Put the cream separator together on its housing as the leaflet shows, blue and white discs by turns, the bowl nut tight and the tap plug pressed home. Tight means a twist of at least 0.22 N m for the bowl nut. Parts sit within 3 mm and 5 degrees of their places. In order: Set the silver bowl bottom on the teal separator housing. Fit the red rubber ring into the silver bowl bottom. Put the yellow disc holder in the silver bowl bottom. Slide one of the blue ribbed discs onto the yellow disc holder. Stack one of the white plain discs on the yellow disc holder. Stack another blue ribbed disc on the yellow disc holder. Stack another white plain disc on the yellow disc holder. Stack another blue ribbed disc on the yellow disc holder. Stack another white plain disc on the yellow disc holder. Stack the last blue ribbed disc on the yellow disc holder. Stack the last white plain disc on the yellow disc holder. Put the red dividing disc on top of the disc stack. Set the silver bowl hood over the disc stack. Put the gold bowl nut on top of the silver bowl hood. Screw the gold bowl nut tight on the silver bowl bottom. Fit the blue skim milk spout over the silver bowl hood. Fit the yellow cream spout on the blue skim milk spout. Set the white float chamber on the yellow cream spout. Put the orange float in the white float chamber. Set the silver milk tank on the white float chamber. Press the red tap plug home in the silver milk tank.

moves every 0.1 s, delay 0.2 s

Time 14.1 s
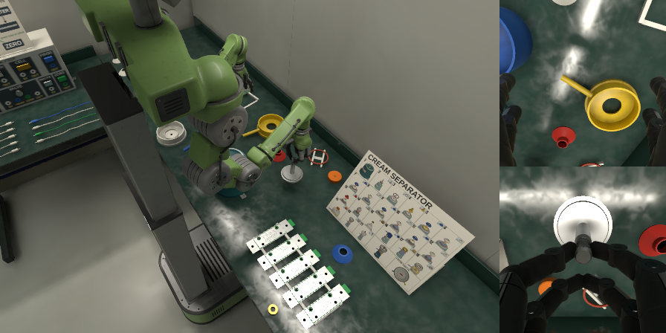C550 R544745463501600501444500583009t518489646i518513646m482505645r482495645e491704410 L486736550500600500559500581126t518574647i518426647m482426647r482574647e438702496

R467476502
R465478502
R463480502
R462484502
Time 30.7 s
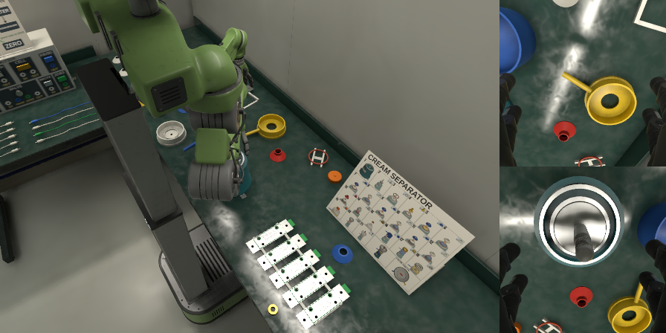C550 R482729468494600502443494582120t519433647i518569647m482567647r482433647e479691394 L486730550500600500559500581126t518574647i518426647m482426647r482574647e438696497

R535501517499495496500t500502500i500497500e505493522
R539507515500494497500t500502501i500495501m500496501r500504501
R544512513500492498500t500499500i500500499m500501500r500499500
R547517512501490499500t500502500i500496500m500497500r500503500
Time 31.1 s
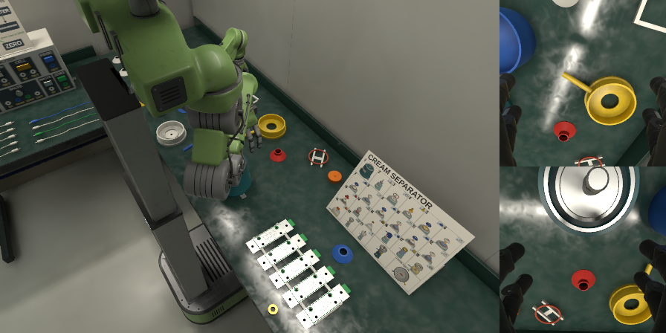C550 R495729475498600500439499579112t519436647i518563647m482563647r482437647e481688403 L486730550500600500559500581126t518574647i518426647m482426647r482574647e438696496

R546518511501490499500t500509501i500488502m500488502r500512502
R545519511501490499500t500501499i500502500m500501499r500499499
R544519510501490499500
R545518510501490499500
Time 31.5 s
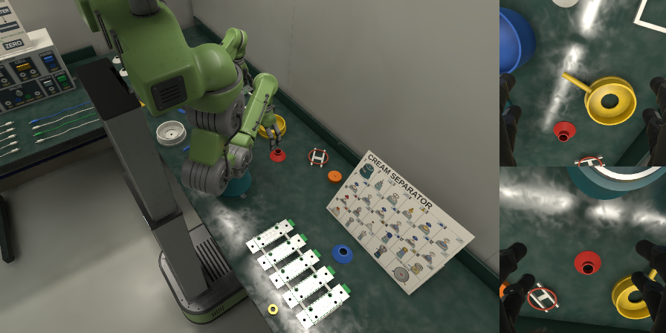C550 R514735481499600500429500570103t518439647i518558647m482558648r482441648e485690412 L486730550500600500559500581126t518574647i518426647m482426647r482574647e438696496

R544517509501490499500
R545518510501490499500
R547520510501490499500
R548519511501490499500
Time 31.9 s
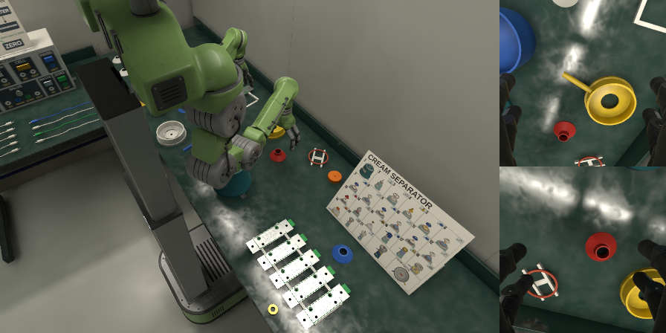C550 R533743485499600499420499559109t518437646i518562647m482562647r482438647e493691421 L486730550500600500559500581126t518574647i518426647m482426647r482574647e438696496

R547519511501490499500
R546518511501490499500
R545518511501490499500
R542517511501490498500
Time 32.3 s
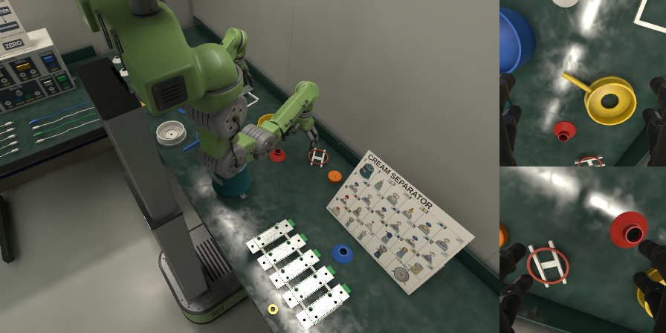C550 R553751490498600499412499547110t518437646i518563647m482562646r482437647e505689430 L486730550500600500559500581126t518574647i518426647m482426647r482574647e438696496

R538515509501491498500
R530511507502494499500
R522507505502496499500
R511504502501497499500
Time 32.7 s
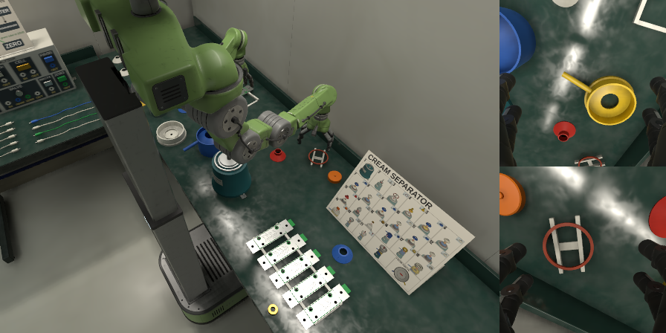C550 R570759495499600499406499535110t518437646i518563647m482562646r482437647e518683440 L486730550500600500559500581126t518574647i518426647m482426647r482574647e438696496

hold
hold
hold
hold
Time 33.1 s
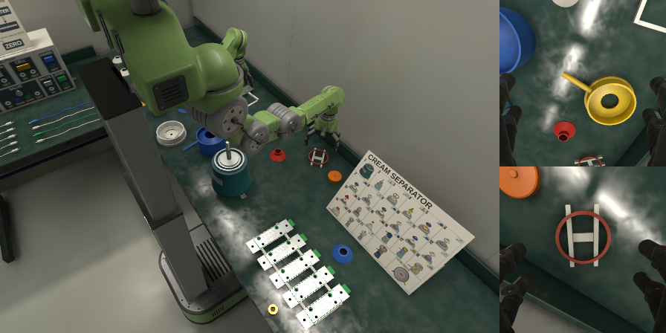C550 R577761496499600500405499530110t518437646i518563647m482562646r482437647e524680443 L486730550500600500559500581126t518574647i518426647m482426647r482574647e438696496

R500503499e502501502 L500502499e501505501
R500510499e501507501 L500510499e501511501
R499518499e502513502 L500518499e501519501
R499522499e501518502 L499523499e501522501
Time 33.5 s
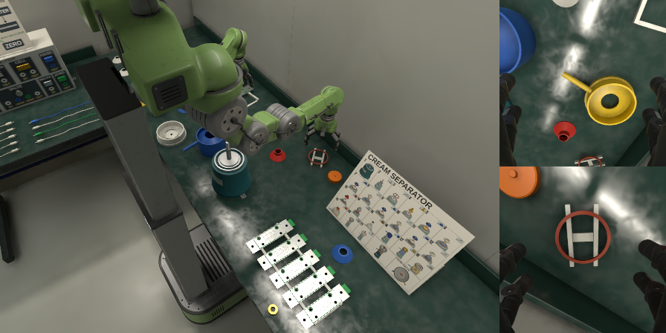C550 R577761496499600500405499530110t518437646i518563647m482562646r482437647e524680443 L486731550500600500559500581126t518574647i518426647m482426647r482574647e438696496

R499522500e501520501 L499523499e501523501
R499521499e501521501 L499521499e501522501
R499516499e500520500 L500516499e501518501
R500508498e500514500 L500508499e502510502
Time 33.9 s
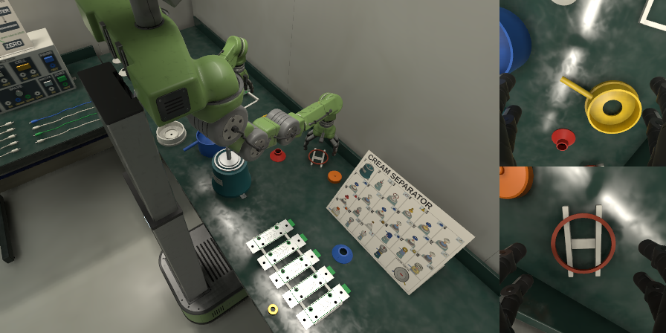C550 R577770497499600500405499530110t518437646i518563647m482562646r482437647e524687443 L486740550500600500559500581126t518574647i518426647m482426647r482574647e438705496

R500501499
hold
hold
L499499499
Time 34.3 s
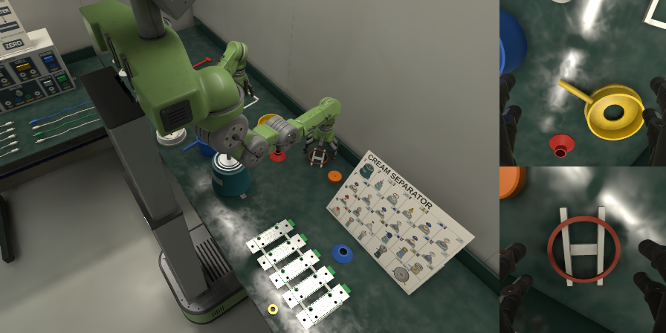C550 R577775497499600500405499530110t518437646i518563647m482562646r482437647e524694443 L486744550500600500559500581126t518574647i518426647m482426647r482574647e438709496

hold
R499503499
R499506499
R499508499
R499508499
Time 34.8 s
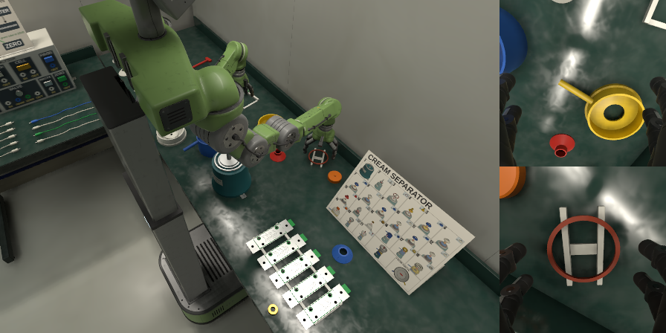C550 R577775497499600500405499530110t518437646i518563647m482562646r482437647e524693443 L486744550500600500559500581126t518574647i518426647m482426647r482574647e438709496

R499509499
R499508500
R498508499
R499507499501500499500
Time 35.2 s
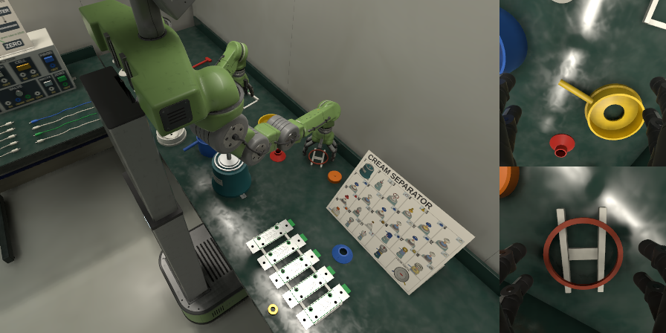C550 R577779497499600500405499530110t518437646i518563647m482562646r482437647e525693444 L486744550500600500559500581126t518574647i518426647m482426647r482574647e438709496

R499505499
hold
hold
hold
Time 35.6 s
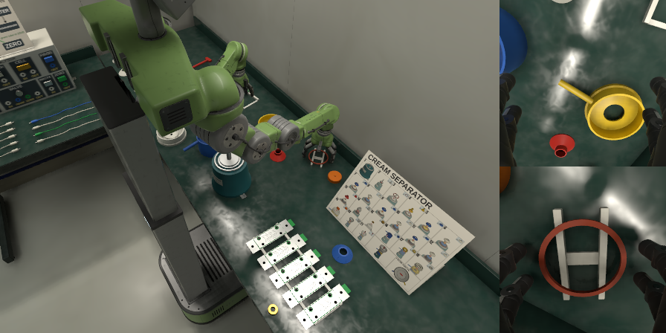C550 R576782497500600500405500530110t518437646i518563647m482562646r482437647e525694444 L486744550500600500559500581126t518574647i518426647m482426647r482574647e438709496

Rt500506500i500496500m500495500r500505500
hold
Ri500496500m500494500r500505500
Ri500495500m500494500r500505500
Rt500501500m500494500r500505500
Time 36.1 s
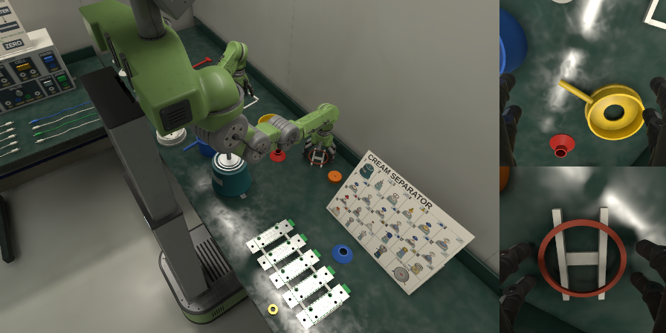C550 R576782497500600501405500530101t518442646i518560647m482558646r482441647e525694444 L486744550500600500559500581126t518574647i518426647m482426647r482574647e438709496

Rt500502500i500495500m500494500r500505500
Rt500503500i500495500m500494500r500505500
Rt500503500i500495500m500494500r500505500
Rt500504500i500495500m500494500r500505500
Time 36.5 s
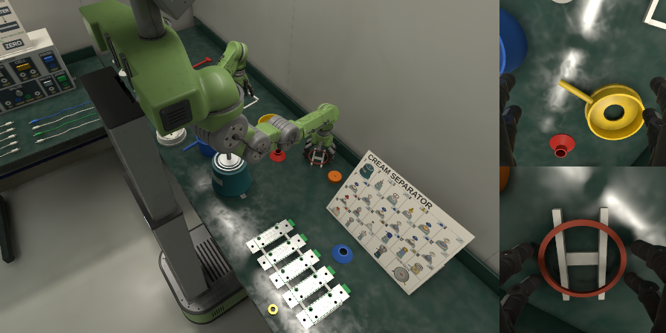C550 R576782497500600501405500530094t518444646i518554647m482551646r482447646e525694444 L486744550500600500559500581126t518574647i518426647m482426647r482574647e438709496

Rt500504500i500495500m500494500r500505500
Rt500504500i500495500m500499500r500501500
Rt500504500i500495500
Rt500500501i500499500m500498500r500502500
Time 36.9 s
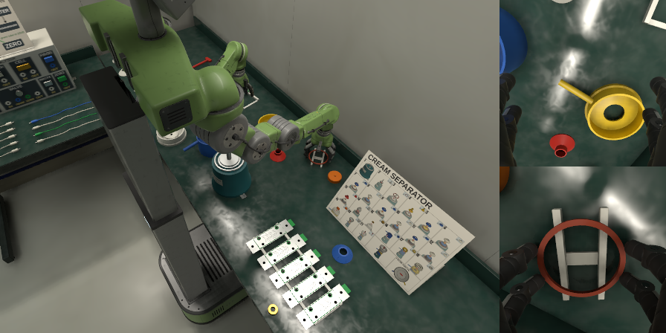C550 R576782497500600501405500530083t518449646i518548647m482547646r482450646e525694444 L486744550500600500559500581126t518574647i518426647m482426647r482574647e438709496

Rt500504500i500493500m500490500r500509500
Rt500509500i500486499m500483499r500516499
Rt500512500i500482499m500481499r500519499
Rt500506500i500491500m500490500r500510500
Rt500504500i500493500m500494500r500505501
Rt500505500i500491500m500491500r500510500
